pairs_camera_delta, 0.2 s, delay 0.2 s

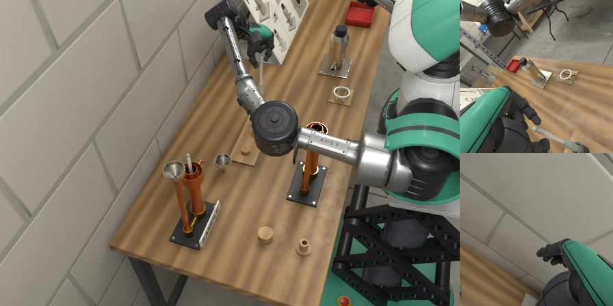R 43 -452 1218, 5 65 76, -94 -23 26, 96, tips 15 -12 123, 21 106 124, 4 106 125, -13 107 122, -28 104 102. L 87 -258 1225, 9 62 78, -77 54 -34, 12, tips 15 -27 125, 15 -65 126, 6 -43 74, -10 -40 66, -21 -39 59. Camera 1009, -5 -65 -76

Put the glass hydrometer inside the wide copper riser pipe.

R: position x=+0 y=+0 z=+0 | L: position x=+0 y=+0 z=+0 grip=-12 thumb thumb_x=+0 thumb_y=-8 thumb_z=+0 index index_x=+0 index_y=+10 index_z=+0 middle middle_x=+0 middle_y=+0 middle_z=+0 ring ring_x=+0 ring_y=+0 ring_z=+0 little little_x=+0 little_y=+0 little_z=+0
